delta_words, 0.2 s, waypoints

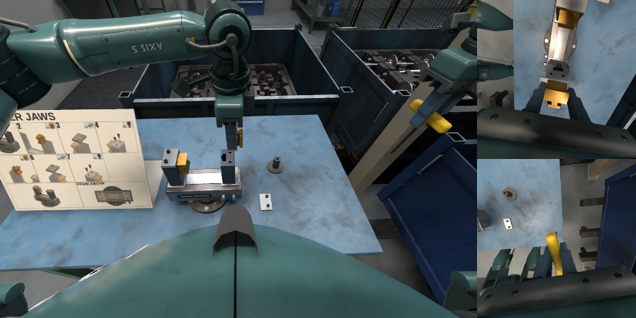R 354 236 291, 0 100 0, 98 0 18, 16. L -15 305 318, 0 100 0, 0 0 100, 40. Base. Head -1 51. Camera 567, 0 77 63, 100 0 0

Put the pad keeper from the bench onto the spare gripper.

R right 0 tipaway 0 close 16 L up 1 close 40 B499516515 E500500
